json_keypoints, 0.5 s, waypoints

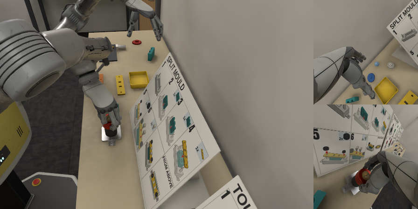R 414 137 73, 0 -1 -100, 72 -70 0, 46, tips 13 18 134, 26 80 136, 7 80 135, -11 43 71. L 494 460 245, 0 0 -100, -100 0 0, 104, tips 9 10 133, 25 -112 135, 7 -113 135, -11 -113 131. Camera 602 -385 625, -4 75 -66, 100 8 4
{"right": {"points": [414.4, 138.1, 193.2, 390.3, 160.3, 73.1, 437.8, 114.4, 73.3], "thumb": [13.2, 17.7, 133.8], "index": [25.6, 80.3, 135.5], "middle": [7.1, 79.6, 135.1], "ring": [-10.7, 43.5, 70.6]}, "left": {"points": [494.1, 460.4, 364.9, 432.0, 460.1, 245.0, 555.7, 460.1, 244.8], "thumb": [8.8, 9.9, 133.1], "index": [24.9, -112.5, 134.8], "middle": [6.5, -112.6, 135.3], "ring": [-11.4, -113.3, 131.3]}}

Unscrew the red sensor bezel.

{"right": {"points": [413.5, 138.1, 194.2, 388.1, 137.0, 74.2, 439.1, 137.8, 74.2], "thumb": [14.3, 39.4, 129.8], "index": [24.7, 68.2, 132.9], "middle": [6.0, 67.2, 132.1], "ring": [-10.7, 43.5, 64.5]}, "left": {"points": [493.6, 460.1, 365.1, 431.6, 459.9, 245.2, 555.3, 459.9, 245.0]}}
